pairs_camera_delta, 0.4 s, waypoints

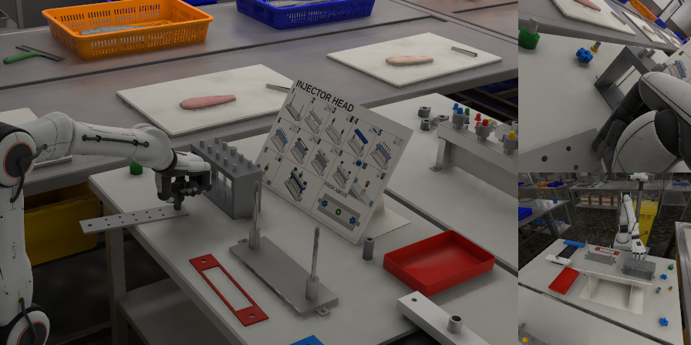R -196 79 1870, 2 82 57, 45 -51 73, 0, tips 30 63 114, 26 59 173, 9 62 106, -14 57 94, -31 55 85. Base. Camera 1811, 4 -89 -46

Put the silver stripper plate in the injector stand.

position x=-10 y=-24 z=-18 rotation rx=-0.3 ry=-4.5 rz=-0.3 thumb thumb_x=+0 thumb_y=+0 thumb_z=+0 index index_x=-1 index_y=+8 index_z=+4 middle middle_x=+0 middle_y=+0 middle_z=+0 ring ring_x=+0 ring_y=+0 ring_z=+0 little little_x=+0 little_y=+0 little_z=+0 | base forward=+0 left=+0 turn_left=+0.0
